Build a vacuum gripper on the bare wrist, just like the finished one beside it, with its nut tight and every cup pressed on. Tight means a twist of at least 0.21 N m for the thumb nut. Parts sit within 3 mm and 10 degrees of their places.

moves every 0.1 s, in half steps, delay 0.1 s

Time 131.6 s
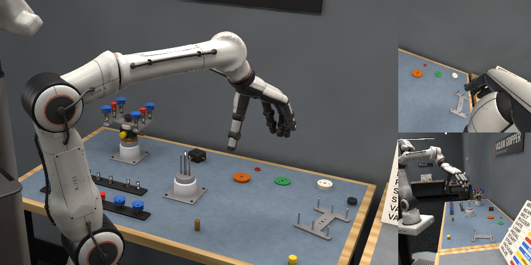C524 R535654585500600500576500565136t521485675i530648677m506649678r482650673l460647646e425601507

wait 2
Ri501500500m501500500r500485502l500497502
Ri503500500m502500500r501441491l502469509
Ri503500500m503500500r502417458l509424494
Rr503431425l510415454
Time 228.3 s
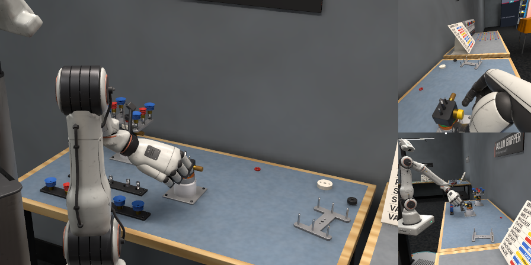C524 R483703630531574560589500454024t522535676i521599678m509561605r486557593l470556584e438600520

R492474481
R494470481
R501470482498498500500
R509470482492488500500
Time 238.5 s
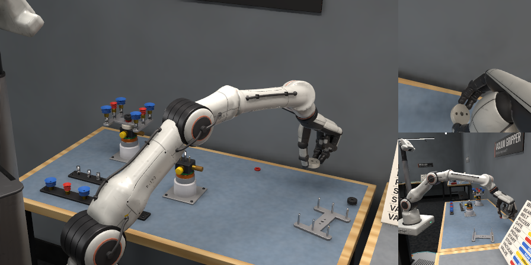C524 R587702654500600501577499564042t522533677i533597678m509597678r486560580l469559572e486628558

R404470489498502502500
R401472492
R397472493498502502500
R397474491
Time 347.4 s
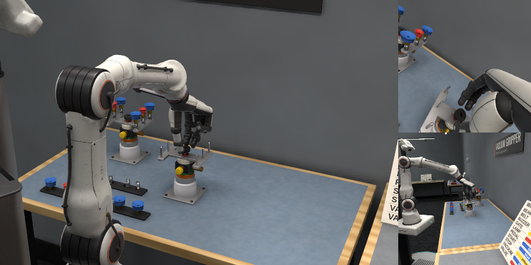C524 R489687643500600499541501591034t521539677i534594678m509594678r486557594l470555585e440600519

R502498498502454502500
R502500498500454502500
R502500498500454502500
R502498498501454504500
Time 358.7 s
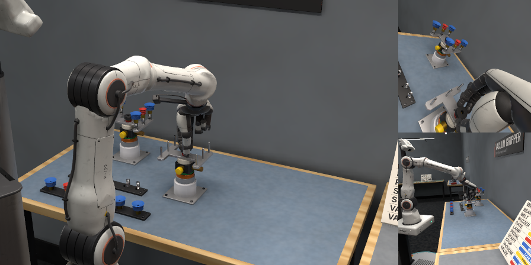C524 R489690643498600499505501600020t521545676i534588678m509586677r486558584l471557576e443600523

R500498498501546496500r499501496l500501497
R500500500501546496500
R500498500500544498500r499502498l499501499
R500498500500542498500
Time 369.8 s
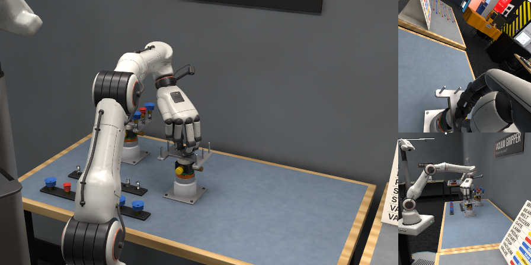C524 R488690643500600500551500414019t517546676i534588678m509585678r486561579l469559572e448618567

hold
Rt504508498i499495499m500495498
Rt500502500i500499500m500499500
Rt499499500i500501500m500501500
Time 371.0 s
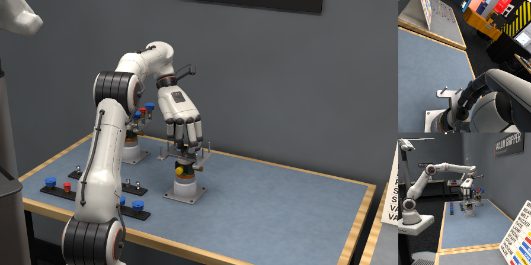C524 R488690644500600500551500414035t520539676i534594678m509596678r486557586l469556579e448618568

R501486496500486500500t501500500m500498500r500501505l501500502
R501482496500466500500r500500503l500500503
R501486496500438500500r500500503
R499492496500418500500r500500502l500500502
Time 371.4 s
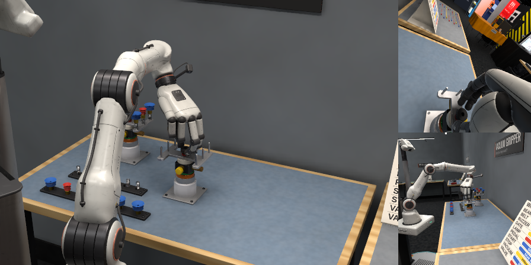C524 R489688643500600500566500425034t521539676i534594678m509595678r486557592l469556583e446613561

R499496496502412500500
R499496496504408499500
R499496496504404499500
R500496498504402499500
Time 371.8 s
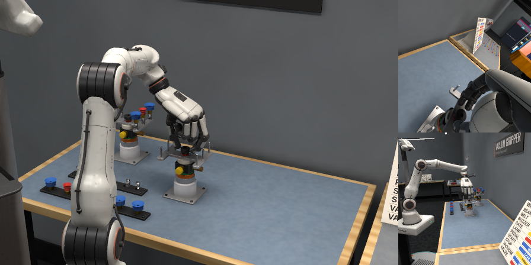C524 R489688643499600499596501474033t521539676i534594678m509593677r486557594l469556584e443606546

R500498498502402500500
R499496496504404499500
R501496496506420499500
R503496495504438499500
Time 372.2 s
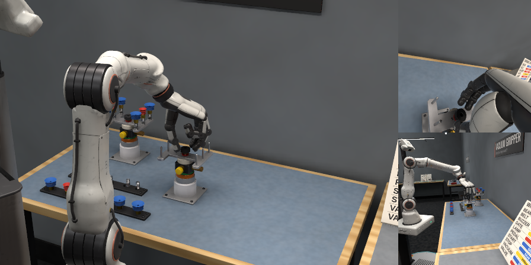C524 R489688643500600498585501553034t521539676i534594678m509594678r486557594l470556584e440600523

R503498495504444501500
R501498496504448501500
R504496497504452501500
R502496498502456502500
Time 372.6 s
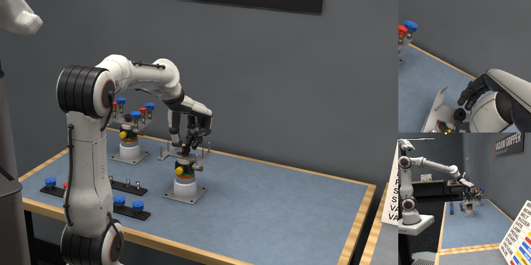C524 R489688643500600499556501583034t521539676i534594678m509594678r486557594l470556584e440600519

R504496497502456502500
R502498498502454502500
R502498498502454502500
R502498498500456502500
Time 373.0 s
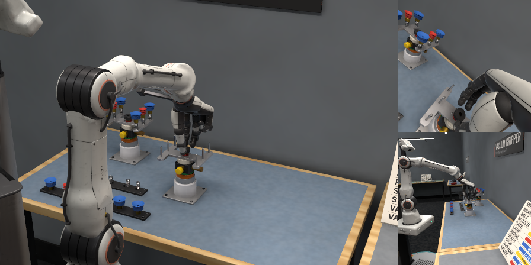C524 R489688643500600499524501597034t521539676i534594678m509594678r486557594l470556584e441600520

R502498498500454502500
R502500498502452502500
R502500498502446502500
R502498498500440502500
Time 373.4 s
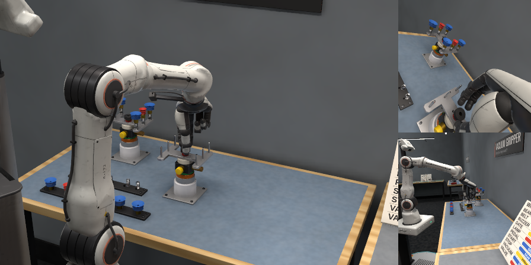C524 R489688643501600500489500599034t521539676i534594678m509594678r486557594l470556584e445601526

R502500498498438502500
R501508496498448502500
R501514496499460504500
R502510498499478504500
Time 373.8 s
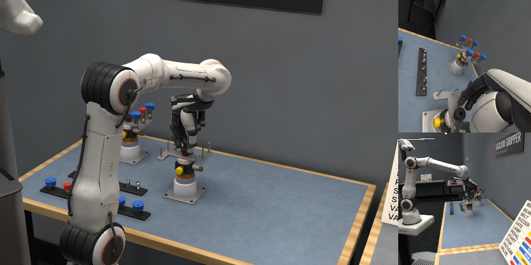C524 R489689643501600500449500586034t521539676i534594678m509594678r486557594l470556584e452603535

R500504498500492502500
hold
hold
Rt500502500i500496499m500498500
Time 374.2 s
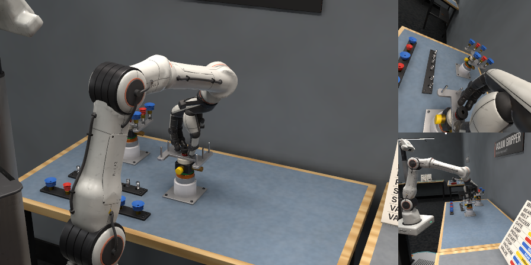C524 R489690643500600500443500582034t521539676i534594678m509594678r486557594l470556584e453604536

Rt500504500i500494499m500496500
R500498500t500504500i500494500m500496500
Rt500504500m500496500
Rt500504500i499502500m500496500
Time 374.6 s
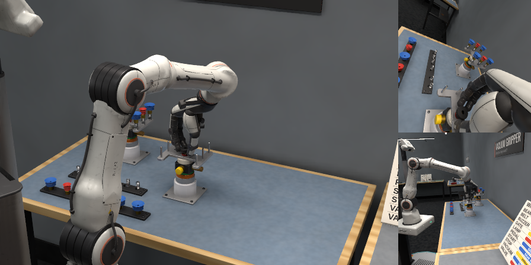C524 R489690643500600500444500583026t521542677i534589678m509590678r486557594l470556584e454604536

Rt500499500m500496500
Rm500495500
Rt500503499i500498500m500499500
R499498496500502500500t501510498i500495499m500498498r500500497l501500498
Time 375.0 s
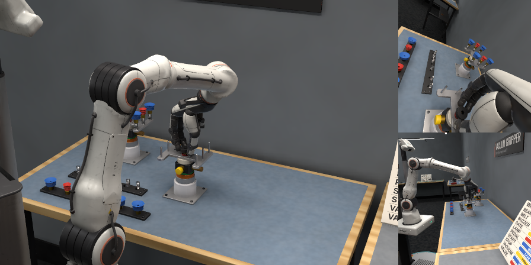C524 R489690643500600500444500583026t521542677i533591678m509587678r486557594l470556584e454604536

R501498496500514500500i500495499m500498498r500500496l501501496
R502498498500530500500t501508498r500500496
R500498498500550500500t501508498i499496499m500496499r500500496l501501496
R500498498500564498500t501509498i499495499r500500496l500501497
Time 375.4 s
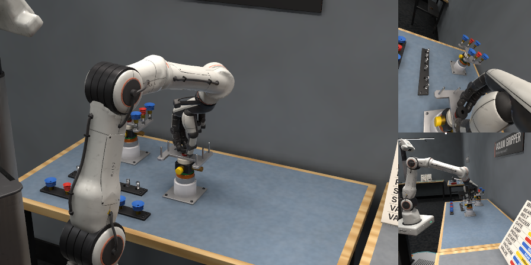C524 R489690643499600499463500593022t521544676i534588678m509587677r486558589l470557580e450602531

R500496498502562498500t501511497m500495498r500501496l500500497
R500496498502558498500t502513497i499494498r500501496l500500497
R500498498502554498500t502515496m499495498r500501496l500501497
R500498498502548498500i499494498m499494498r500501496l500501497
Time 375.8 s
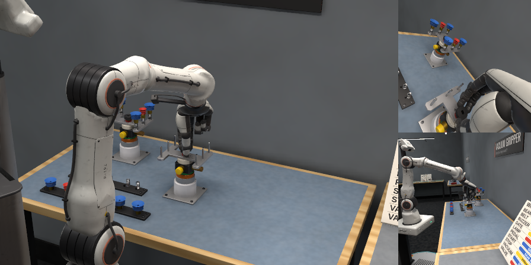C524 R489690643499600499508501600021t521545676i534588677m509586677r486558584l470558576e443600523

R500498498502544498500r499501496l500501497
R502498500500546498500t503515496r499501497
R502498500500544498500
R500498500499544496500m500495498r500502499l500501499
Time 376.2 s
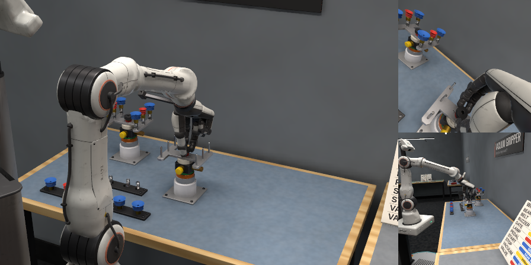C524 R489690643498600500541501591020t521545676i534588677m508585677r486559580l469559573e440600519

R500498500499544496500
R502498500500548498500
R502500500500550498500
R502500502498554498500
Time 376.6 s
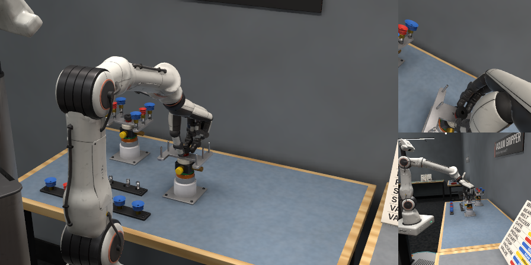C524 R489690643499600501570500571020t520545676i534587677m509586677r486561579l469560572e440600519

R502498502498562498500
R502498502498568498500
R502498502497572496500
R502498502498572498500
